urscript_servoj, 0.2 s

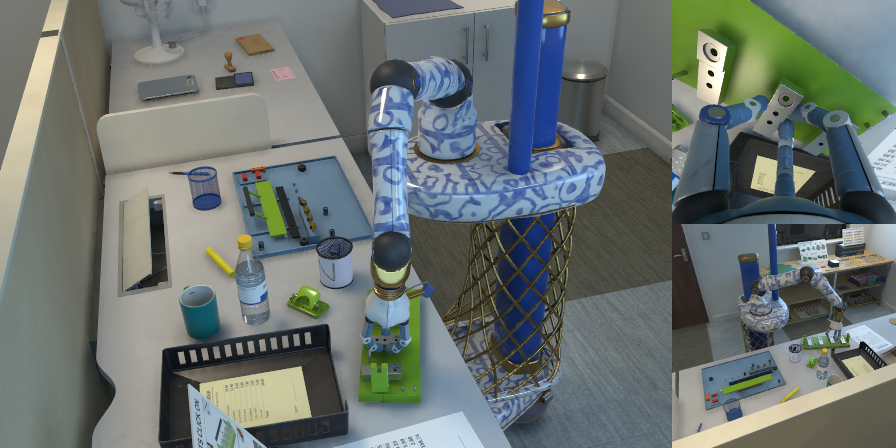R joints -50 63 16 80 -28 47 6, 344 438 52, 4 -12 -99, 30 95 -11, 21, tips 0 -28 147, 9 9 144, -11 9 144. Torso joints 593. Base. Camera 635 1588 1106, -15 -83 -54, -97 22 -6
servoj([-0.8671, 1.0950, 0.2773, 1.3973, -0.4883, 0.8137, 0.1073])
rq_move(218)
set_thumb([0.000, -0.028, 0.147])
set_index([0.009, 0.009, 0.144])
set_middle([-0.011, 0.009, 0.144])
set_torso([0.593])
set_base([0.000, 0.000, 0.0000])

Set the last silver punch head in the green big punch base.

servoj([-0.8702, 1.1124, 0.2740, 1.3851, -0.4906, 0.8092, 0.1072])
rq_move(245)
set_thumb([0.000, -0.018, 0.143])
set_index([0.005, 0.003, 0.142])
set_middle([-0.009, 0.005, 0.142])
